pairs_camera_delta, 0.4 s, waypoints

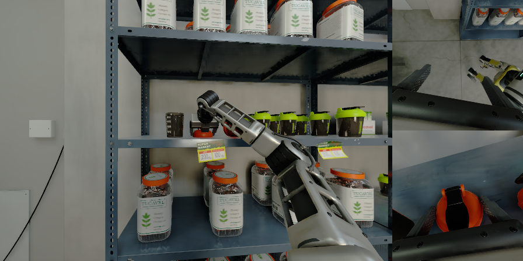R 31 12 627, -5 54 84, 100 0 6, 93. L -401 -10 -53, 3 93 36, 99 4 -16, 110. Camera 1320, 0 -100 0

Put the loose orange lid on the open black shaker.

R: position x=+1 y=-24 z=-6 rotation rx=+0.0 ry=-1.8 rz=-0.1 grip=-10
